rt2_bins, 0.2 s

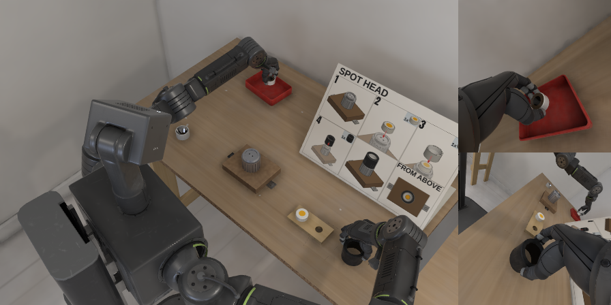R 475 -274 53, 0 0 -100, 0 100 0, 48, tips 12 8 104, 19 70 105, 5 69 105, -8 36 47, -18 35 43. L 740 356 54, 0 0 -100, -96 -30 0, 27, tips 13 -20 103, 20 -60 105, 5 -58 105, -9 -36 47, -18 -35 42. Base. Camera -114 -587 1156, 37 53 -76, 78 -62 -5

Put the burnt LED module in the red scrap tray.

0 128 128 128 128 128 128 149 128 128 128 128 128 128 128 128 128 128 128 128 128 128 128 128 128 125 128 128 128 218 128 128 128 128 128 128 128 128 128 128 128 128 128 128 128 128 128 128
